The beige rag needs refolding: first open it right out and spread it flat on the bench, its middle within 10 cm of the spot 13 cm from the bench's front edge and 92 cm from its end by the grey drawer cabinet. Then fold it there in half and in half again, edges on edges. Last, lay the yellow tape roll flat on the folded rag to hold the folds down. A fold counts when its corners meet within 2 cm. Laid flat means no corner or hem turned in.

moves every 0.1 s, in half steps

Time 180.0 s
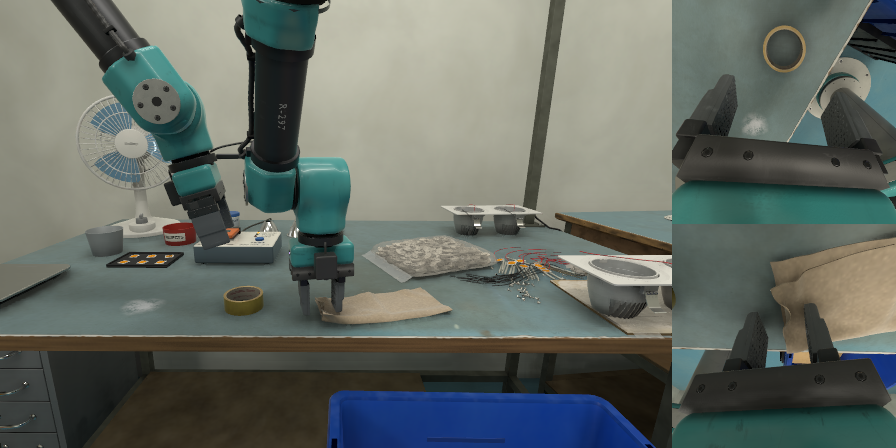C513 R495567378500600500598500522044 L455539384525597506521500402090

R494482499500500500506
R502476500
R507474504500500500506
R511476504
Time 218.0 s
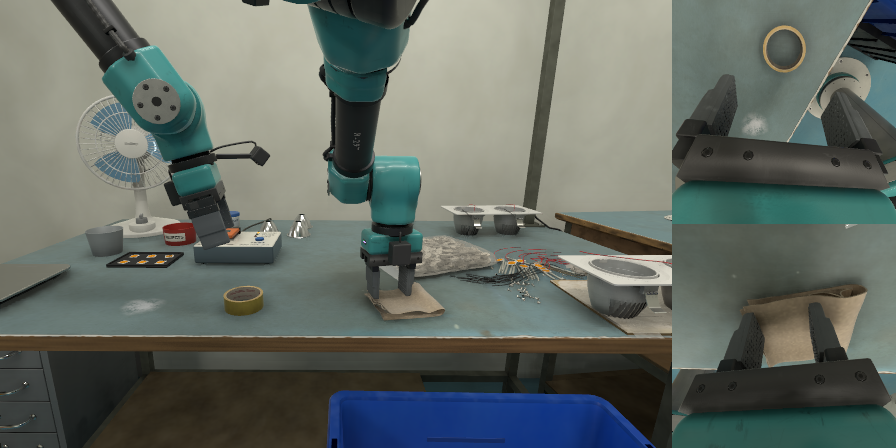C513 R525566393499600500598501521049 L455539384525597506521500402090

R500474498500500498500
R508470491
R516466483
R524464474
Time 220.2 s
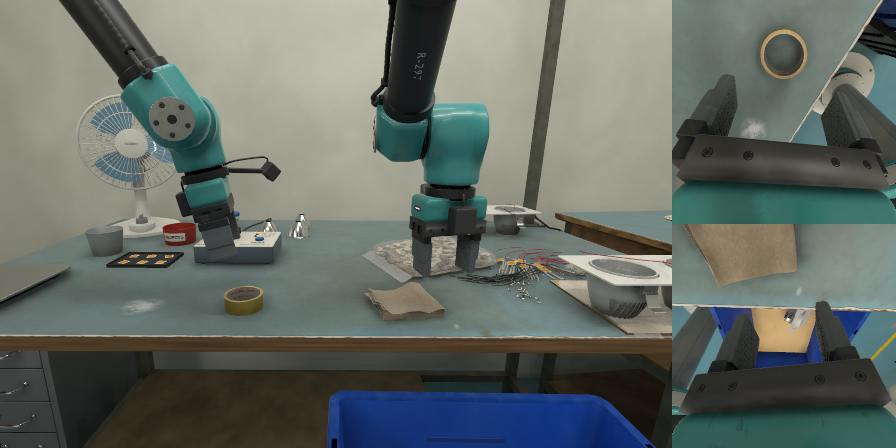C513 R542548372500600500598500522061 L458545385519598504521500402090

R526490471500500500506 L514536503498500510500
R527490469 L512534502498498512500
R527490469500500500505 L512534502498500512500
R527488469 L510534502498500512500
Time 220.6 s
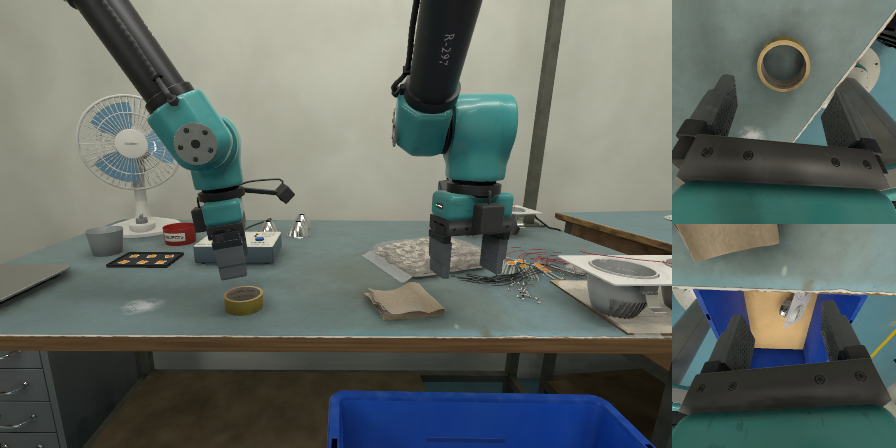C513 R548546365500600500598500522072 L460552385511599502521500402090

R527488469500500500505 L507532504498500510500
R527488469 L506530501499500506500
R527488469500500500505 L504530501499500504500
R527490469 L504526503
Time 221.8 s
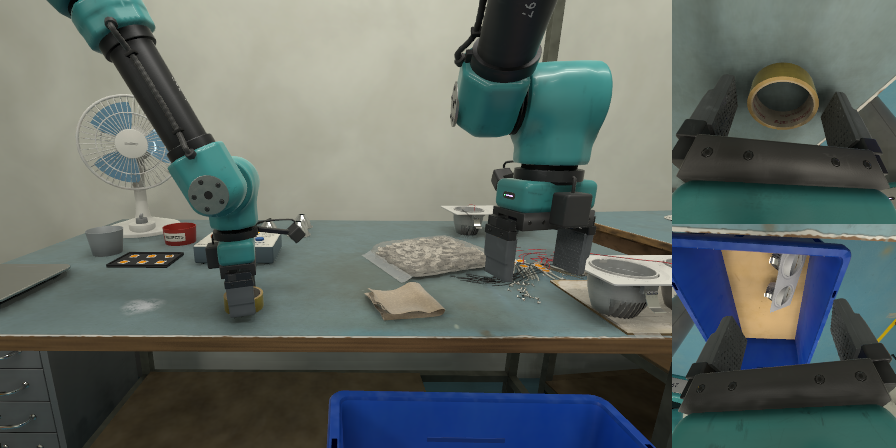C513 R562540349500600500598500522090 L462567386505600501521500402090

R500500498
L500500500
hold
L500500500500500500495
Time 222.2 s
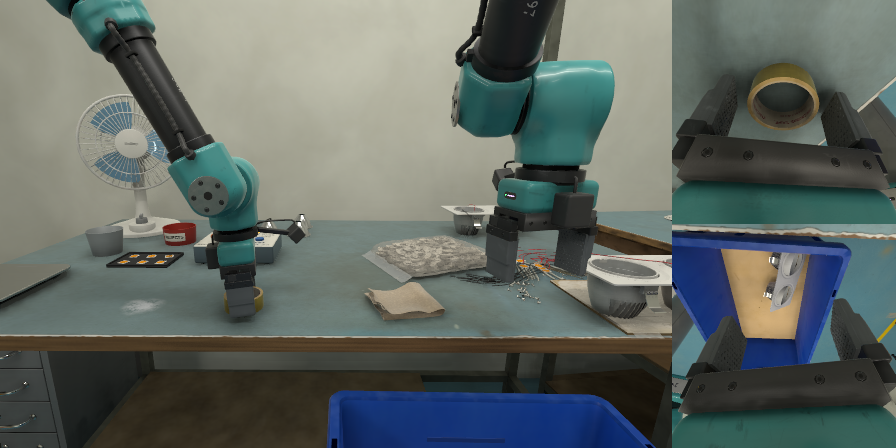C513 R562540349500600500598500522090 L462568386505600501521500402090

hold
L500500500500500500495
hold
L500500500500500500495
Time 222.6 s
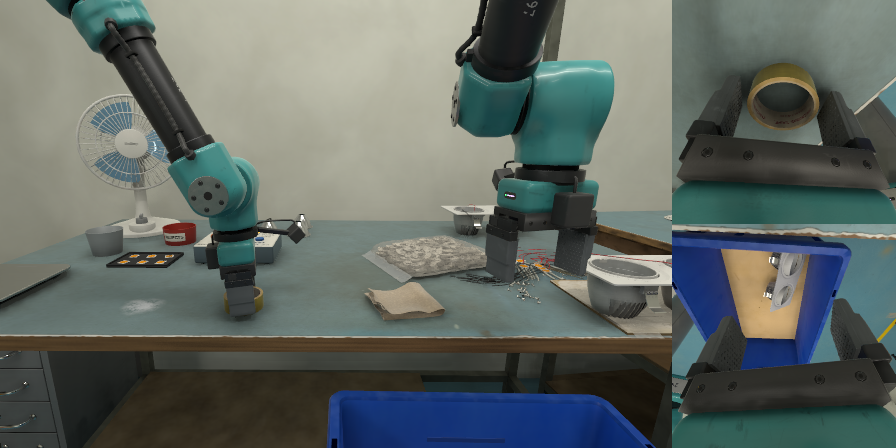C513 R562540349501600500598500522090 L462568386505600501521500402081

hold
L500500500500500500495
hold
L500500500500500500495
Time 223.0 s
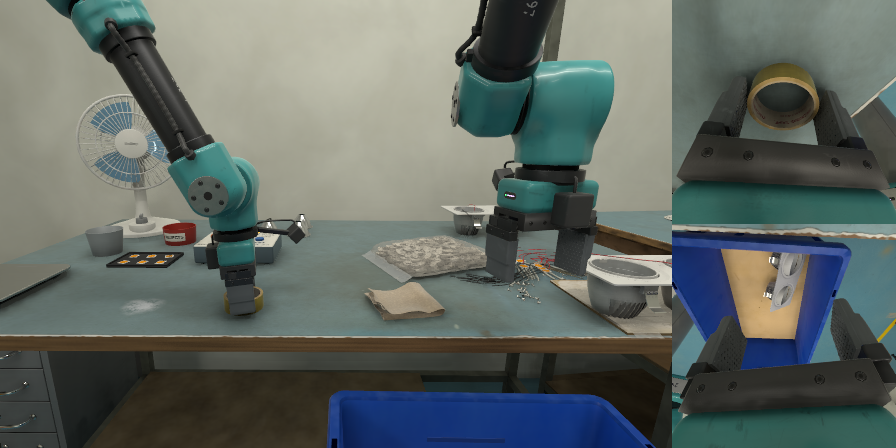C513 R562540349501600500598500522090 L462568386505600501521500402071

hold
L500500500500500500495
hold
L500500500500500500495
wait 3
L500498500
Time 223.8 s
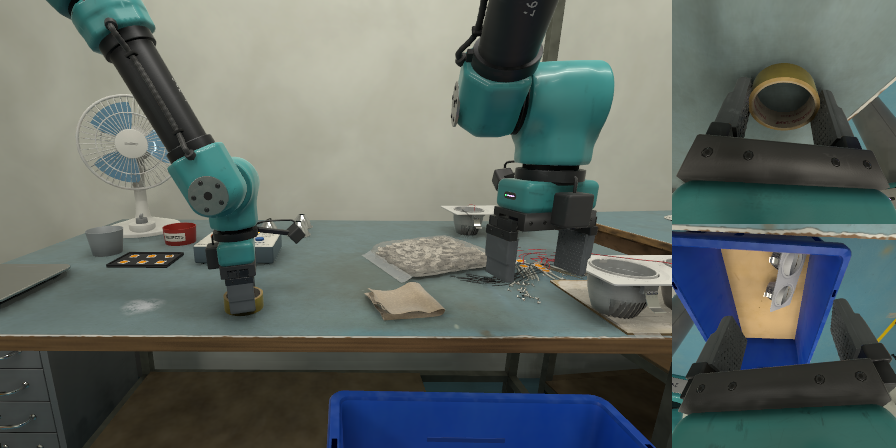C513 R562540349501600500598500522090 L462568386505600501521500402063

L500494500
L502490500
L502486500
L504480501
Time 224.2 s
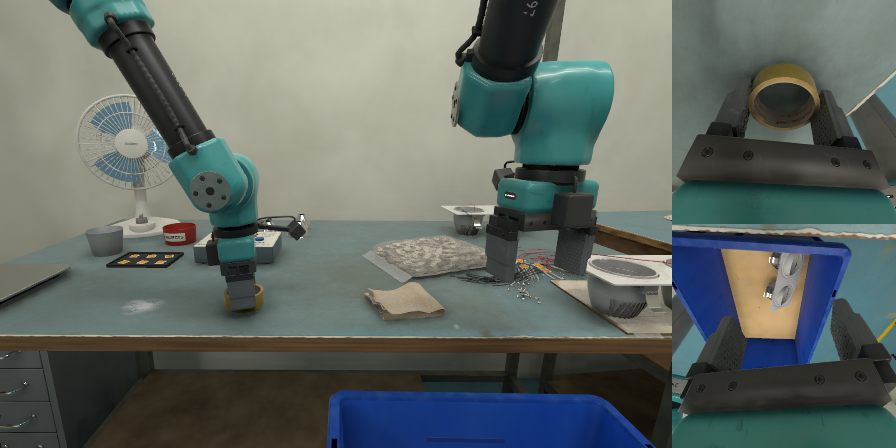C513 R562540349500600500598500522090 L463566386505600501521500402063

L506476501
L512476500
L516476499
L529476500
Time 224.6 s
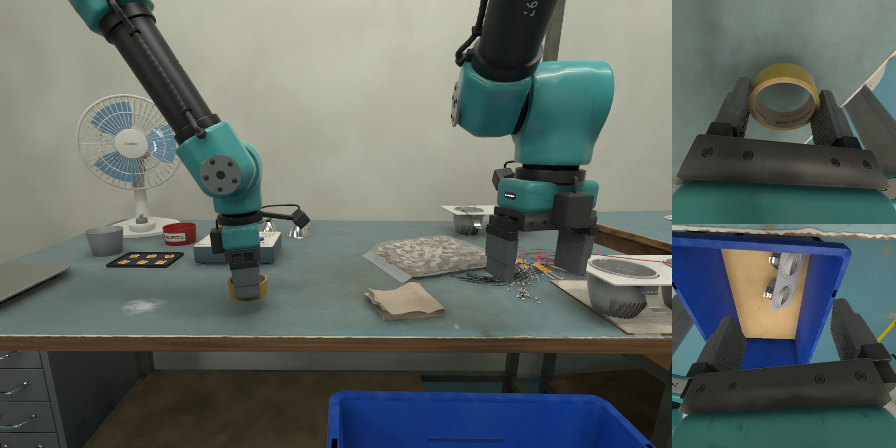C513 R562540349501600500598500521090 L465560386505600501521500402063

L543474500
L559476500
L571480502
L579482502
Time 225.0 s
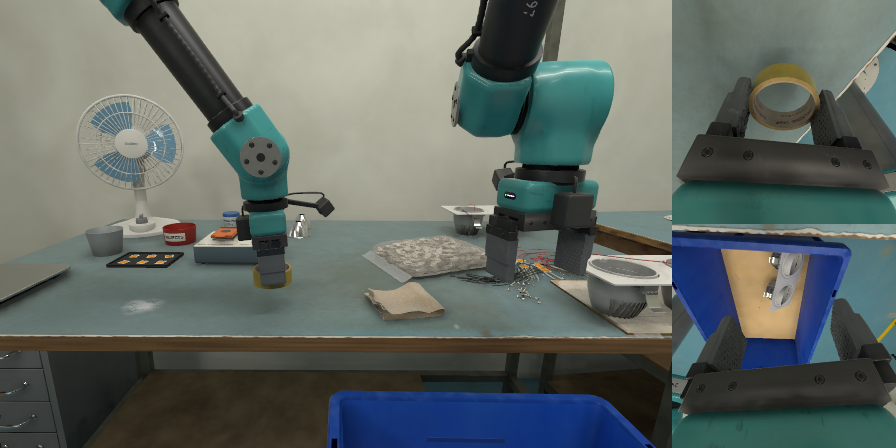C513 R562540349501600500598500521090 L477555386505600501521500402063

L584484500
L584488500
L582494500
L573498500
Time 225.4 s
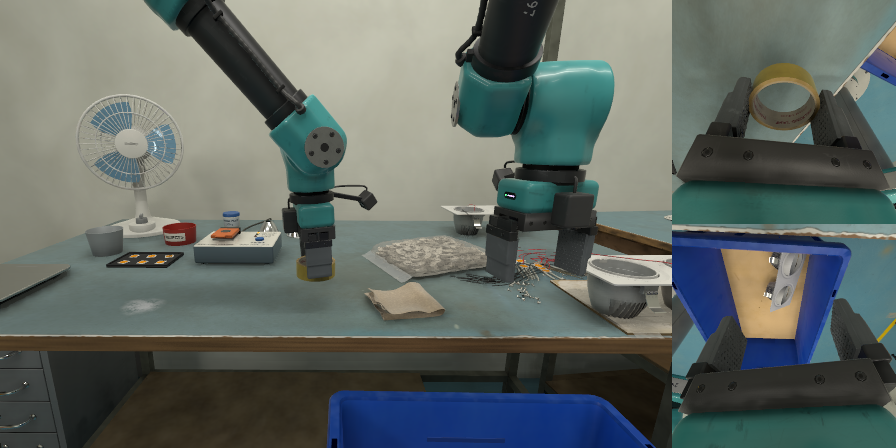C513 R562540349501600500598500522090 L495553386505600501521500402063

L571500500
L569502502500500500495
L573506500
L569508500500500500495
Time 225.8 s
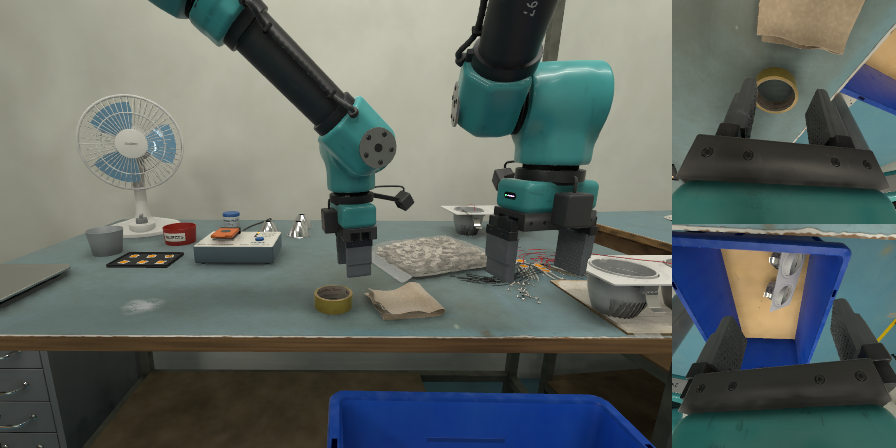C513 R562540349501600500598500522090 L511553386505600501521500402053

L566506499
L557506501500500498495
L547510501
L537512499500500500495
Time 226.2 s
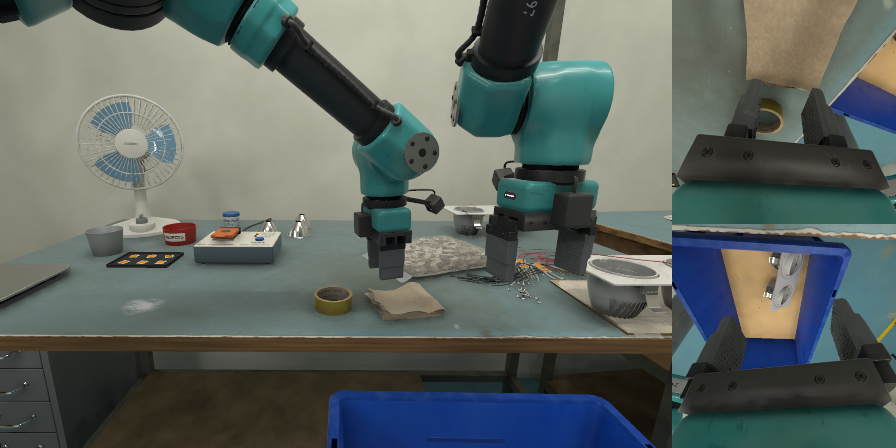C513 R562540349501600500598500522090 L522554386505600501521500402044

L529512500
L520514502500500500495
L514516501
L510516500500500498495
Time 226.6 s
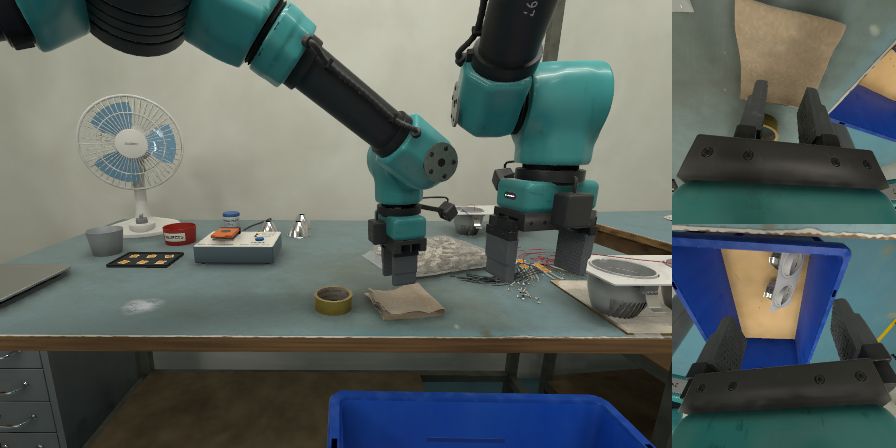C513 R562540349501600500598500522090 L528558386505600501521500402034

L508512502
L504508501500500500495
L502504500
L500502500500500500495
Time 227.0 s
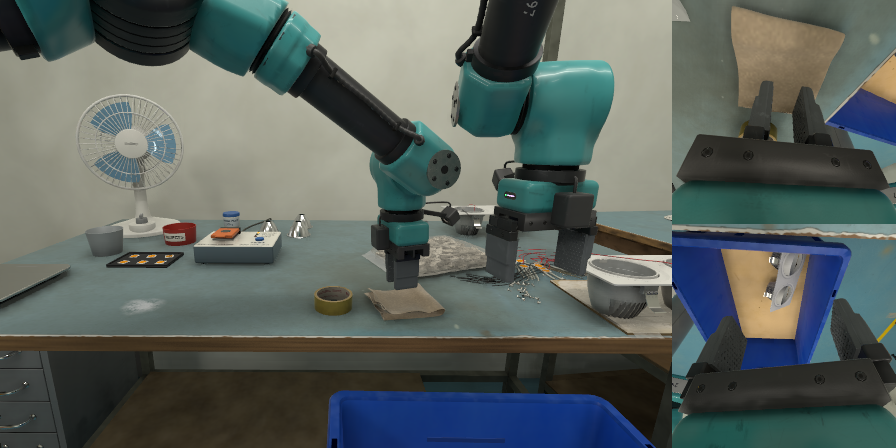C513 R562540349501600500598500522090 L529560386505600501521500402024

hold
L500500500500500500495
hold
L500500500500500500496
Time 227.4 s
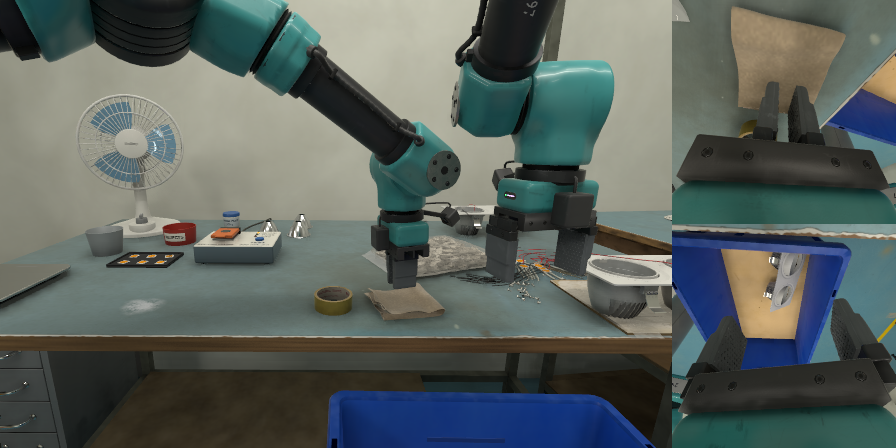C513 R562540349501600500598500522090 L529560386505600501521500402014

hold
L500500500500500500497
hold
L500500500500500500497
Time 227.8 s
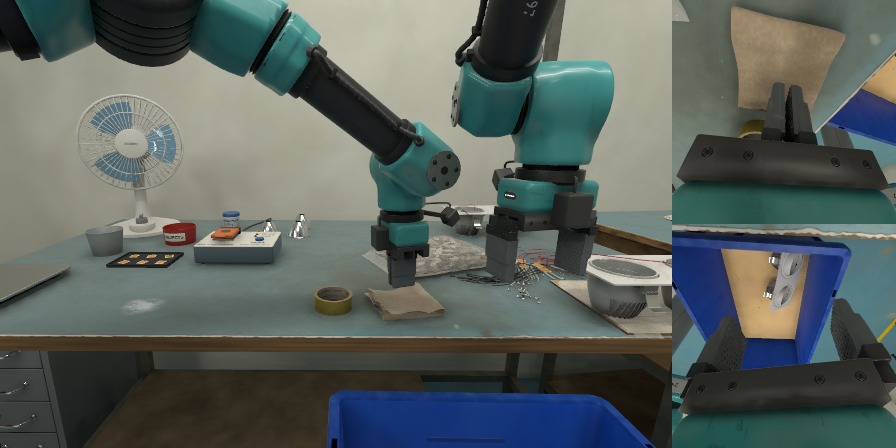C513 R562540349501600500598500522090 L529560386505600501521500402004

L500498500
L498498502
L496496501500500500510
L494496501
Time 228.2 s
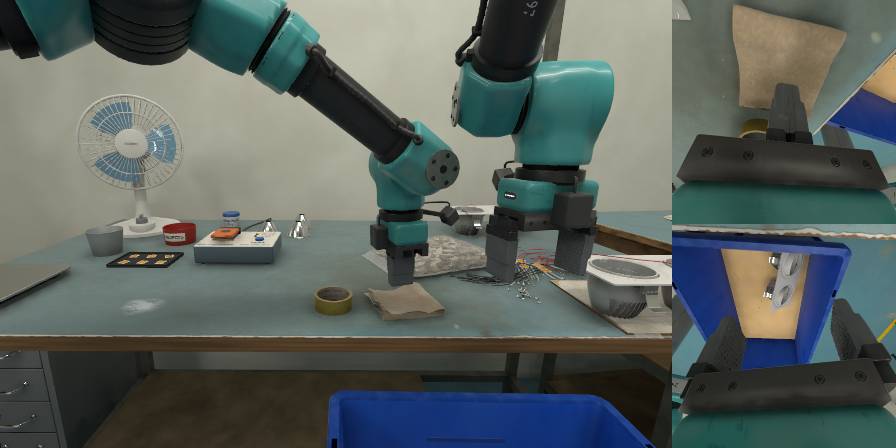C513 R562540349500600500598500522090 L529559386505600501521500402003

L488494500500500500520
L482492498
L478490500500500500521
L471490500
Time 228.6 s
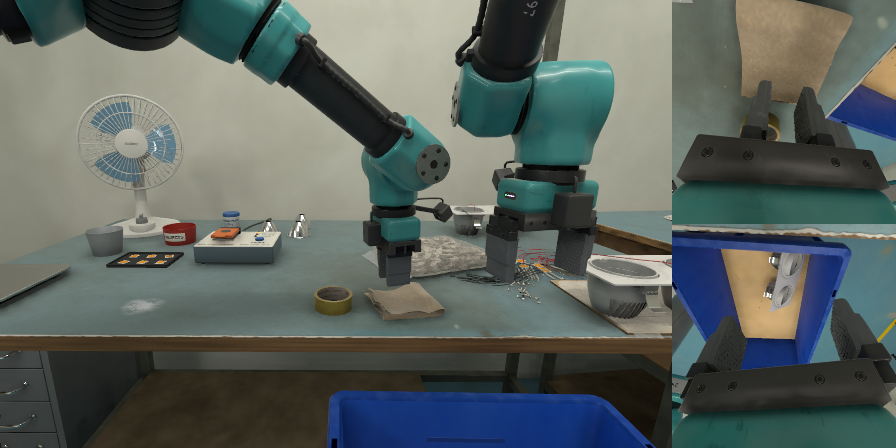C513 R562540349500600500598500522090 L525558386505600501521500402032

L467492500500500500525
L464494499
L455498499500500500523
L445500501
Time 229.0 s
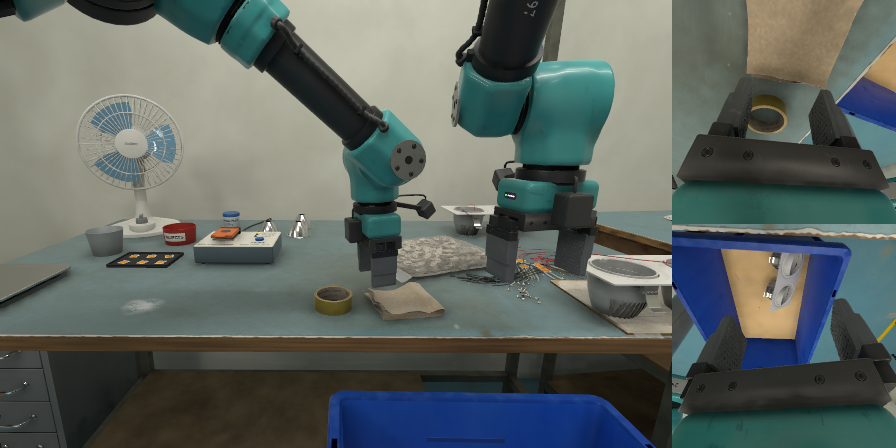C513 R562540349500600500598500521090 L517557386505600501521500402065

L445502501
L445502499
L453504499500500500518
L464508499
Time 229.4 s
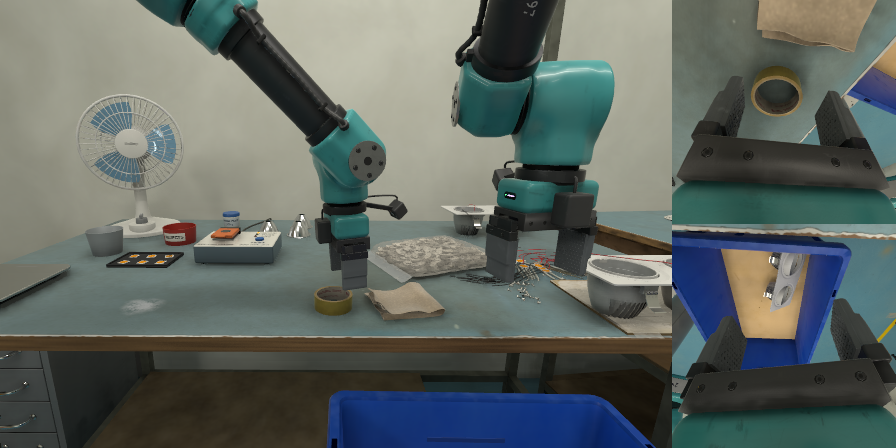C513 R562540349500600500598500522090 L505557386506600501521500402080

L474514499
L482520498
L488524500
L492524498
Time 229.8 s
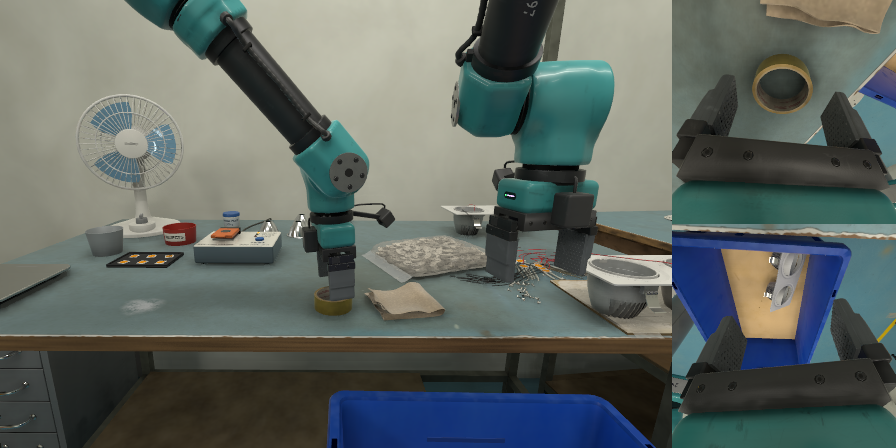C513 R562540349500600500598500522090 L501561386505600501521500402089

L498522500
L500520500
L500518500
L500516500
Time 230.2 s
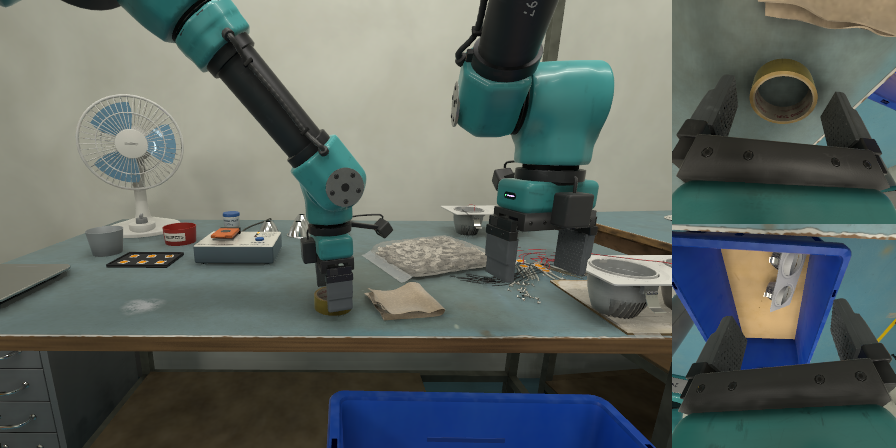C513 R562540349501600500598500522090 L500566386505600501521500402089

L500512500
L500508500
L500506500
L500506500
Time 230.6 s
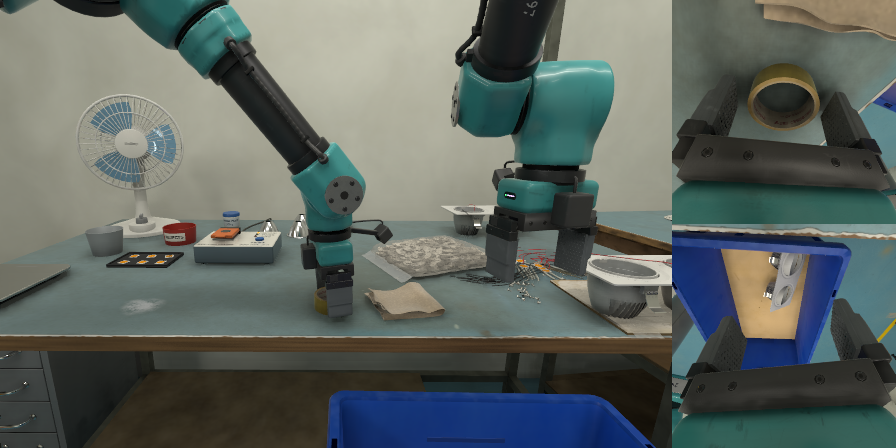C513 R562540349501600500598500522090 L500568386505600501521500402089

hold
hold
hold
L500502500500500500487
L500502500500500500460
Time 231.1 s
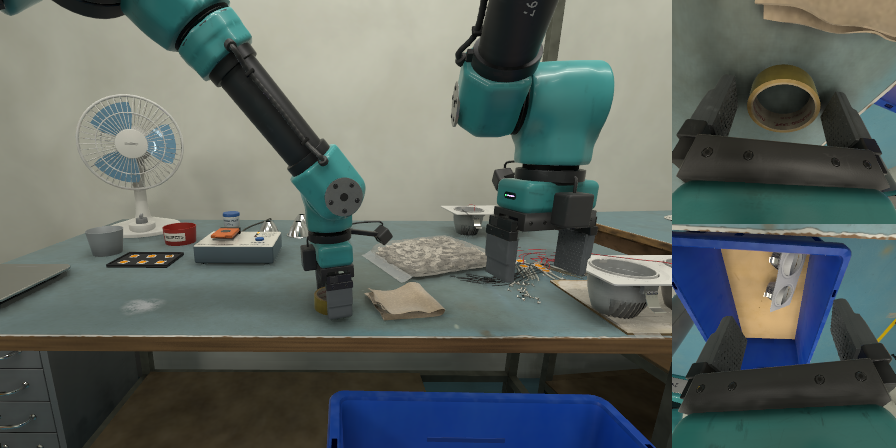C513 R562540349501600500598500522090 L500568386505600501521500402089

L500502500500500500460
L500502500500500500460
L500500500500500500460
L500500500500500500490
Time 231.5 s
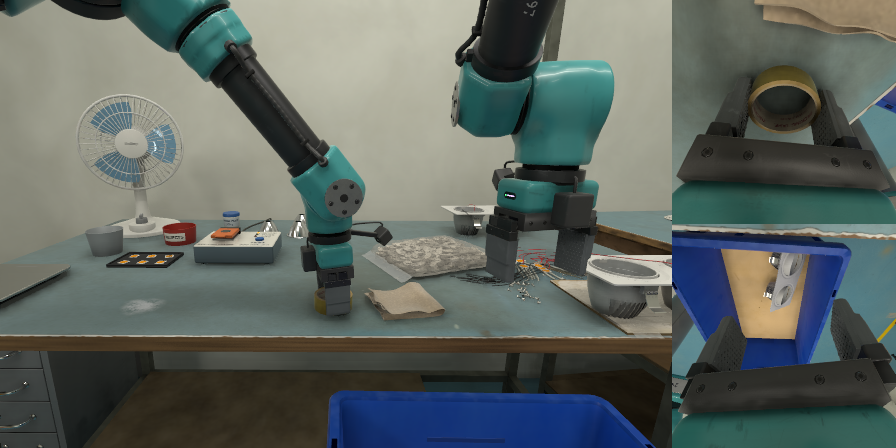C513 R562540349501600500598500522090 L500569386506600501521500402063

L500500500500500500490
L500500500500500500490
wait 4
L500498500
L502494500
L502490500
L504486501
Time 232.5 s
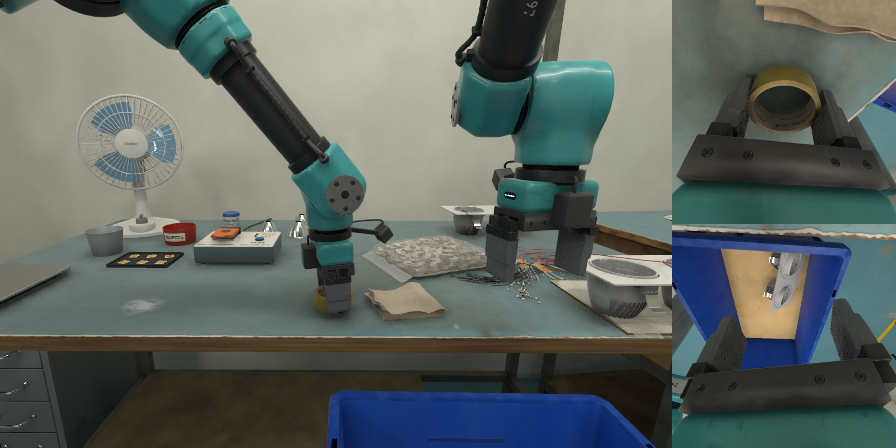C513 R562540349501600500598500522090 L501567386505600501521500402063

L504482501
L504482501
L502482500
L502484500
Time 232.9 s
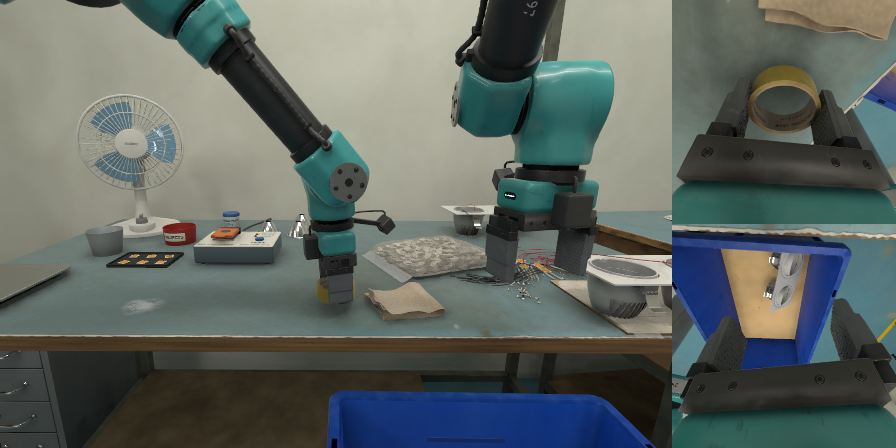C513 R562540349501600500598500522090 L501563386506600501521500402063

L502488500
L500494500
L500498500
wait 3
L502500500
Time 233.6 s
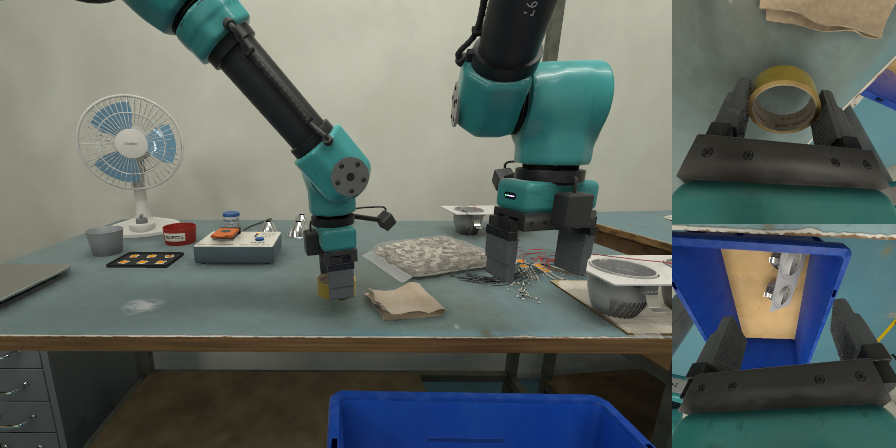C513 R562540349501600500598500522090 L502562386506600501521500402063

L506498499
L512498500
L518496502
L526496501
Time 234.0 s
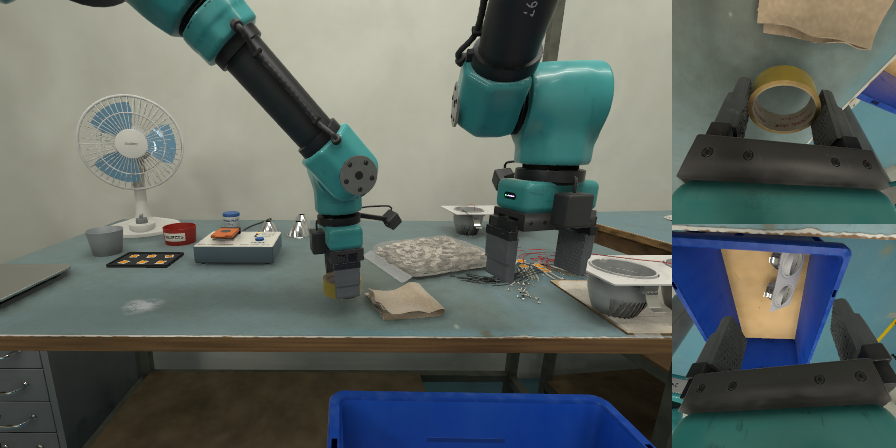C513 R562540349501600500598500522090 L505561386505600501521500402063

L533496500
L535496499
L537496499
L536498501
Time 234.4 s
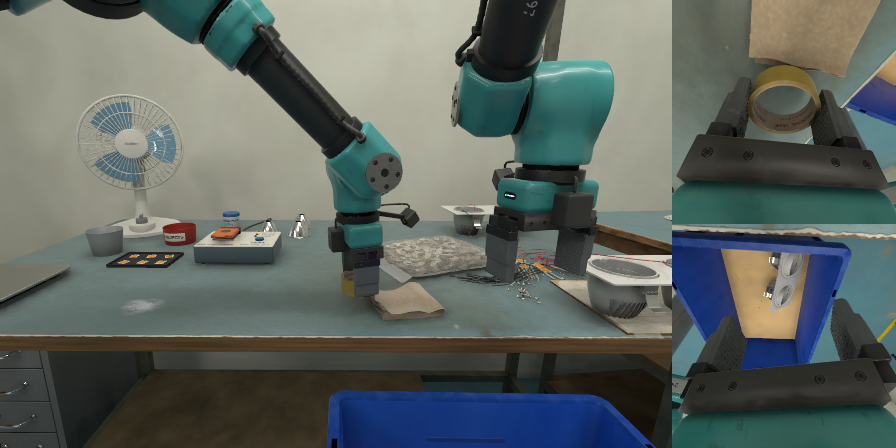C513 R562540349501600500598500522090 L512561386505600501521500402063

L537500499
L541500498
L543500500
L541502500
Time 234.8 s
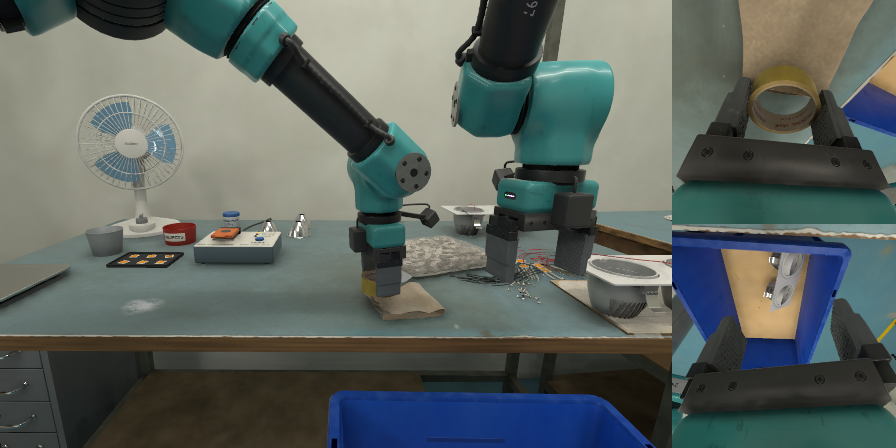C513 R562540349501600500598500522090 L520561386505600501521500402063

L539504500
L531504500
L522506502
L516508501
